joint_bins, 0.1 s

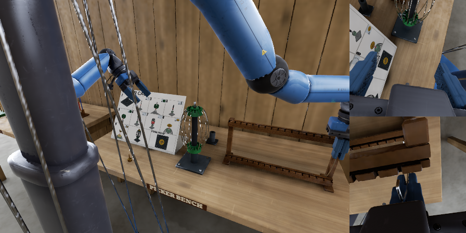R joints 56 30 55 0 -85 -53, 374 -656 925, 0 0 -100, -6 -100 0, 5. L joints 4 -14 124 44 -104 -75, 354 83 1056, 6 -67 -74, -100 -9 0, 94. Torso joints 841. Base. Camera -331 -381 1309, 84 38 -40, 40 -92 -3

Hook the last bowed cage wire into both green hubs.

130 120 142 128 122 125 0 128 128 128 128 128 128 255 128 128 128 128
